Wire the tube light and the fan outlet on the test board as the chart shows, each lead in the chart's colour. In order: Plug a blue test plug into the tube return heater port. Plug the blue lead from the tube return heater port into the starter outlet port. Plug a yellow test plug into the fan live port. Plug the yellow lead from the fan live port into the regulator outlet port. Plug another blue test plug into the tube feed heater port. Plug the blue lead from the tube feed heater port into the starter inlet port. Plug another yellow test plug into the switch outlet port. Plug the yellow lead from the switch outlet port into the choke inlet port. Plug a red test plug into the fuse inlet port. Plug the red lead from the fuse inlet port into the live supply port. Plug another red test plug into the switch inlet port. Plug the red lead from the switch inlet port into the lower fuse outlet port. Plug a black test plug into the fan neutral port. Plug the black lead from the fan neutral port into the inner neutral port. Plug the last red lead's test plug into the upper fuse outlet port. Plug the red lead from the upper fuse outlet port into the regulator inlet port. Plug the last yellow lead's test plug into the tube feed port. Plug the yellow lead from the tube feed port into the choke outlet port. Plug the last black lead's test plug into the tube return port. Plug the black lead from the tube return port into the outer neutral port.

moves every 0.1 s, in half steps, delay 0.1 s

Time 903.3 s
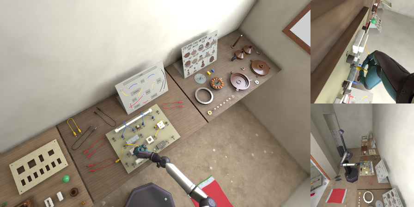C566 R491815302459539583410494458000t518535606i519556608m507545563r490543556l478541551e597775211

R499500498
R499502498t502508496i502492495
R499504498
R499506498t502509495i501491494
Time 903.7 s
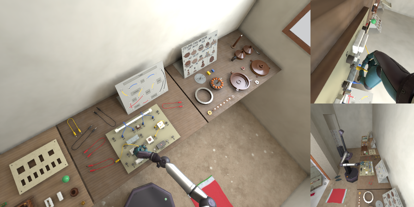C566 R490815302459539583410494458000t518535606i520556608m507545563r490543556l478541551e597775211

R499508498t502511494i501489493
Rt502513493i502487492
R498508496t502515492i502486490
R499508498t503517491i501483488
